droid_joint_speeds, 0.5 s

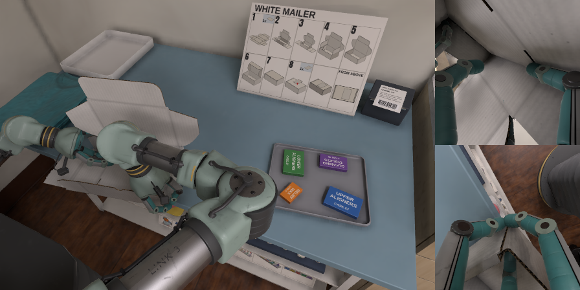R joints 81 27 -90 116 124 -128 13, 419 -132 887, 4 -21 -98, -50 84 -20, 6, tips 0 -11 142, 10 -3 142, -7 10 141. L joints 22 35 -21 113 -124 73 110, 496 102 905, 37 -81 -46, 9 52 -85, 70, tips 0 38 145, 39 -22 146, -40 -23 147. Torso joints 354. Base. Camera 169 -425 1511, 58 30 -76, 40 -91 -6

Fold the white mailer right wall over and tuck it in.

[-0.22, 0.16, 0.36, 0.04, -0.03, 0.02, -0.68, 0.98, 0.000, 0.015, -0.010, -0.016, -0.012, -0.016, 0.017, -0.007, -0.014, 0.00, 0.00, 0.00, 0.00, 0.00, 0.00, -0.01, 0.37, 0.000, 0.000, 0.000, 0.000, 0.000, 0.000, 0.000, 0.000, 0.000, 0.002, 0.000, 0.000, 0.000]
